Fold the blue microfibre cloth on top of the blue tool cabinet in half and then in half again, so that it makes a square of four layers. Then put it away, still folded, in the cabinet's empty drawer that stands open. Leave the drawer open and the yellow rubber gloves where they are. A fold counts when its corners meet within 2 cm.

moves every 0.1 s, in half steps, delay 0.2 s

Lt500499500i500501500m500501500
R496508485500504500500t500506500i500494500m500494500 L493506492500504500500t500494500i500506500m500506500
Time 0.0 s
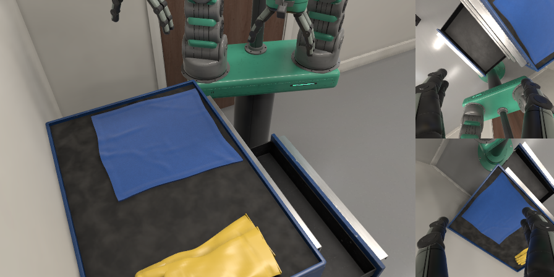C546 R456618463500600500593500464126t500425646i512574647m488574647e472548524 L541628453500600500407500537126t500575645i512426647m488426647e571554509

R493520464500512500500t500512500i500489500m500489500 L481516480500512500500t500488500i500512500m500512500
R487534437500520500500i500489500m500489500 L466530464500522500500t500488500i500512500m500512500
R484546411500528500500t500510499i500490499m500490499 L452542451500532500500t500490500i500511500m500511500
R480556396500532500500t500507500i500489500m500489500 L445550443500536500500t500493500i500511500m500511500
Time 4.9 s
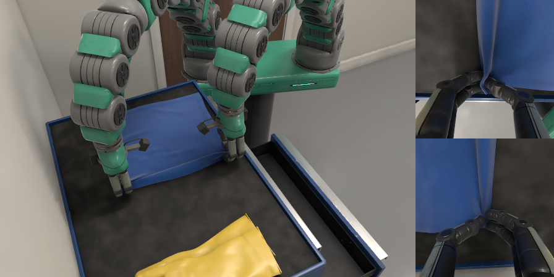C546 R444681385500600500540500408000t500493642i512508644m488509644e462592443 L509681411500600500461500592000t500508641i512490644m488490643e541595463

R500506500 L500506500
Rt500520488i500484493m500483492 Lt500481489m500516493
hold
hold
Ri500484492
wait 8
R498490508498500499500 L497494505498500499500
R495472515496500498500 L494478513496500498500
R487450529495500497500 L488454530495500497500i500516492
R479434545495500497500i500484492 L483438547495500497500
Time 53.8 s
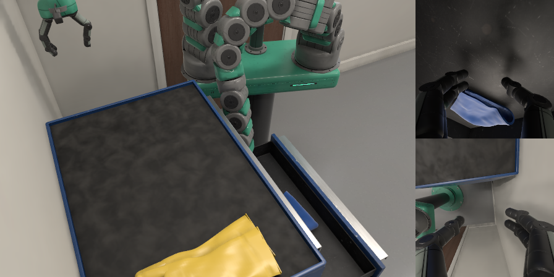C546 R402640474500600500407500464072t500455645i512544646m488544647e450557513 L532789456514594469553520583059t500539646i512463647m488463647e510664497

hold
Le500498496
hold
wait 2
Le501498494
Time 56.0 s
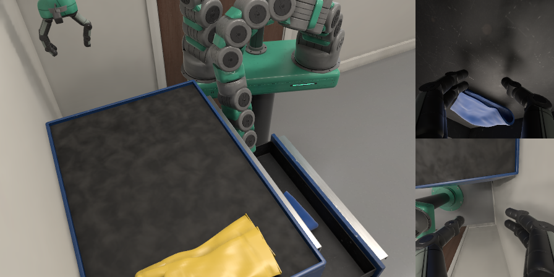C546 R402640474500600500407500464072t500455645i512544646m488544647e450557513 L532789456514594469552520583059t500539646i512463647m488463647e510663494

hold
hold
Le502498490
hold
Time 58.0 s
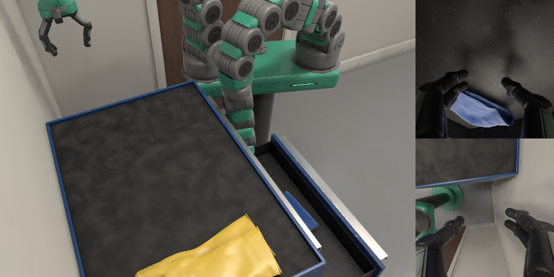C546 R402640474500600500407500464072t500455645i512544646m488544647e450557513 L532789456514594469552520583059t500539646i512463647m488463647e515660480

L502502505497520488500e478510523
L502504510496534480500
L503504512496544476500
L505504513495548473500
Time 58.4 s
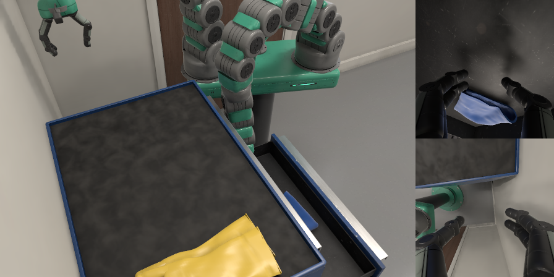C546 R402640474500600500407500464072t500455645i512544646m488544647e450557513 L533789456516593466561518577059t500539646i512463647m488463647e516661479

L507504514494548471500
L508504512495542473500
L506504511496532480500
L504502506499520488500
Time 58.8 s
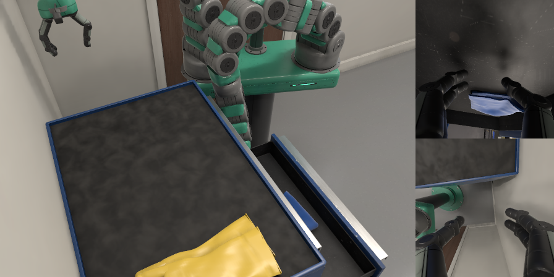C546 R402640474500600500407500464072t500455645i512544646m488544647e450557513 L534790459520588456585506552059t500539646i512463647m488463647e506666494

L503502503
hold
hold
L507478499502500501500
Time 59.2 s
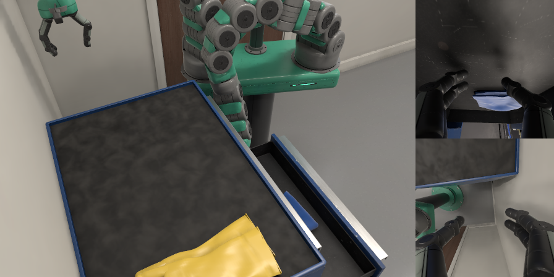C546 R402640474500600500407500464072t500455645i512544646m488544647e450557513 L535790460521586453591500541059t500539646i512463647m488463647e503670502

L516456499505500503500
L526430497509498504500
L530412496511498505500
L530400496513498506500
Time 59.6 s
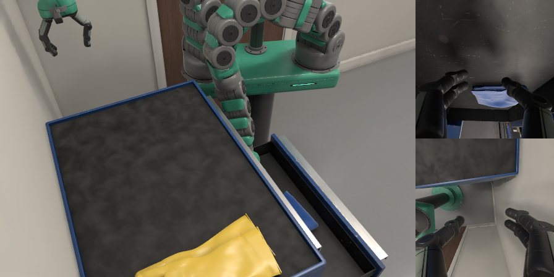C546 R402640474500600500407500464072t500455645i512544646m488544647e450557513 L537784460519587455591500540059t500539646i512463647m488463647e505665501

L529394498512498503500
L525392494513494506500
L522392495515488509500
L521394492515486509500
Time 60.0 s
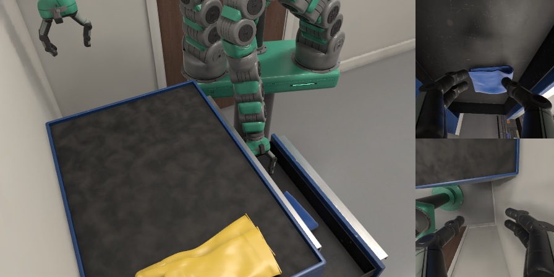C546 R402640474500600500407500464072t500455645i512544646m488544647e450557513 L542766460516591462591501541059t500539646i512463647m488463647e517641494

L521392492515488507500
L523392493515490507500
L526396497515488507500e548412535
L521404497513488506500e538428537
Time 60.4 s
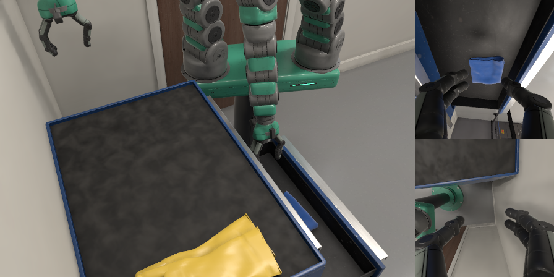C546 R402640474500600500407500464072t500455645i512544646m488544647e450557513 L547741459511596473587503548059t500539646i512463647m488463647e530617496

L512416497510490507500e529442533
L510434498509494504500e522456524
L506450496507496503500e517470517
L503474497
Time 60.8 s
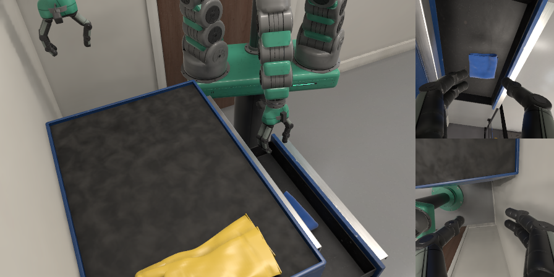C546 R402640474500600500407500464072t500455645i512544646m488544647e450557513 L550723459508598481584504555059t500539646i512463647m488463647e539601503

hold
hold
hold
hold
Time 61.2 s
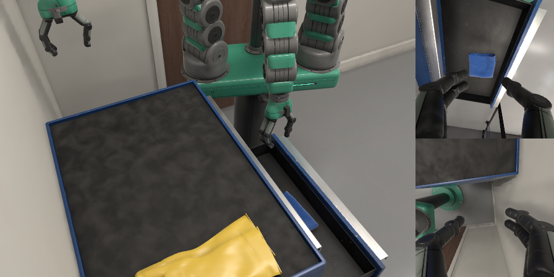C546 R402640474500600500407500464072t500455645i512544646m488544647e450557513 L551718459507598484583503556059t500539646i512463647m488463647e542597506

hold
hold
hold
hold
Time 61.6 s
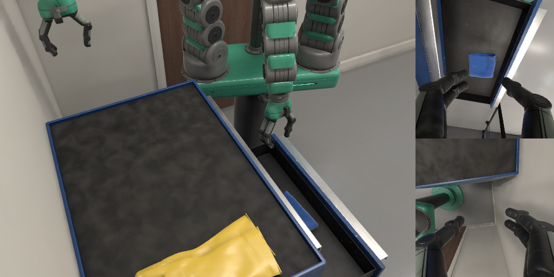C546 R402640474500600500407500464072t500455645i512544646m488544647e450557513 L551718459507598484583503556059t500539646i512463647m488463647e541597506

hold
